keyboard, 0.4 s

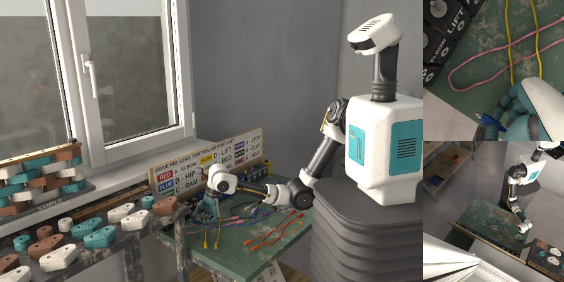R -97 708 1176, -68 60 -42, 35 77 54, 0, tips 19 37 106, 18 58 108, 6 45 63, -10 44 56, -22 42 51. Base. Camera 783, -1 30 95, 100 4 0

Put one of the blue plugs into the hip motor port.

> a21 f15 w9 k1 e5 l2 index 0 -1 0
